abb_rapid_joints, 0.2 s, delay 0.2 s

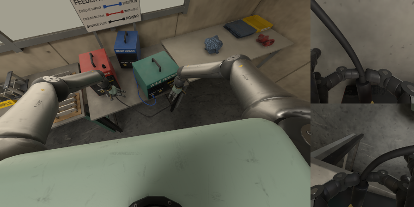R joints 72 27 -120 66 -47 -13 7, 585 -281 42, 15 -14 -98, -56 80 -20, 3, tips 0 -12 126, 23 78 145, 0 9 130, -23 78 145. L joints 70 21 -122 45 -42 10 39, 638 268 41, 11 -4 -99, -6 100 -5, 4, tips 0 13 127, 23 -78 145, 0 -9 129, -23 -83 143. Torso joints 939. Base. Camera 120 -10 845, 44 -7 -90, -15 -99 0
T_ROB_R: MoveAbsJ [71.5,27.4,-120.2,66.0,-47.0,-12.9,7.4], vmax, fine, tool0;
T_ROB_R: g_MoveTo 3.4;
T_ROB_R: Set_thumb [0.0,-11.7,126.3];
T_ROB_R: Set_index [23.0,78.2,144.8];
T_ROB_R: Set_middle [0.0,9.4,130.2];
T_ROB_R: Set_ring [-23.0,77.5,144.8];
T_ROB_L: MoveAbsJ [70.4,20.8,-121.8,45.4,-42.0,9.5,39.3], vmax, fine, tool0;
T_ROB_L: g_MoveTo 4.3;
T_ROB_L: Set_thumb [0.0,12.6,126.9];
T_ROB_L: Set_index [23.0,-77.6,144.9];
T_ROB_L: Set_middle [0.0,-9.4,129.4];
T_ROB_L: Set_ring [-23.0,-83.4,143.5];
Set_torso [939.4];
Set_base [0.0,0.0,0.0];

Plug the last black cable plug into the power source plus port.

T_ROB_R: MoveAbsJ [71.6,27.1,-120.5,65.4,-46.7,-12.3,6.0], vmax, fine, tool0;
T_ROB_R: g_MoveTo 0.0;
T_ROB_R: Set_thumb [0.0,3.7,116.7];
T_ROB_R: Set_index [23.0,77.9,144.9];
T_ROB_R: Set_middle [0.0,-19.1,107.9];
T_ROB_R: Set_ring [-23.0,77.2,145.0];
T_ROB_L: MoveAbsJ [70.5,20.4,-122.1,44.4,-42.1,10.5,38.5], vmax, fine, tool0;
T_ROB_L: g_MoveTo 0.0;
T_ROB_L: Set_thumb [0.0,-3.8,115.9];
T_ROB_L: Set_index [23.0,-78.0,144.8];
T_ROB_L: Set_middle [0.0,18.1,108.9];
T_ROB_L: Set_ring [-23.0,-87.5,140.7];
Set_base [-0.1,0.0,0.0];
